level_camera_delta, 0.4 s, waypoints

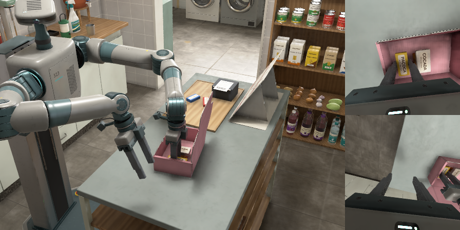R -104 812 972, 33 94 -10, 29 0 96, 75. L 0 956 1193, -1 100 0, 30 0 95, 39. Base. Camera 992, -1 52 85, 100 1 0

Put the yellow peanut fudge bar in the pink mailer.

R500500500 L501513501500500500490 B500500500
